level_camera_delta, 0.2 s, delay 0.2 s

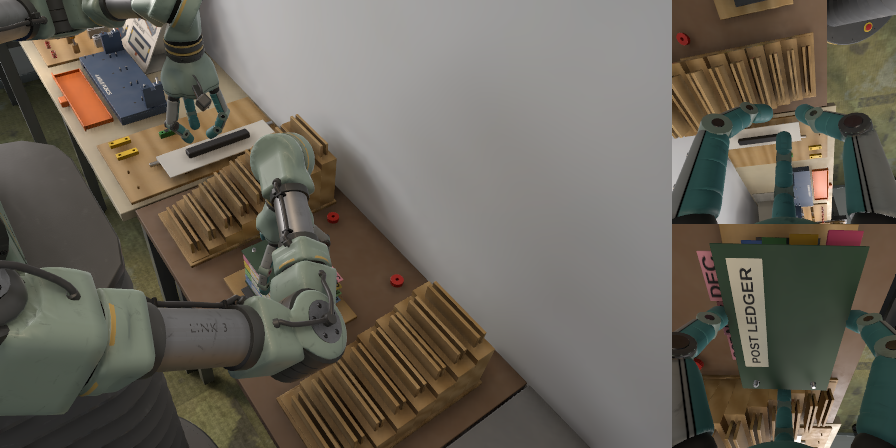R -47 774 630, 1 100 0, -100 1 -10, 123, tips 0 -66 148, 58 39 146, -63 37 146. L -213 615 794, 0 100 0, -58 0 -82, 28, tips 0 22 146, 19 -11 146, -19 -11 147. Base. Camera 870, 4 73 68, 100 -5 0

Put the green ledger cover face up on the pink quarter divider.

R500484499500500500511t500492500i507503500m494503500 L500500500500500500499t500500500i500499500m500500500 B500500500
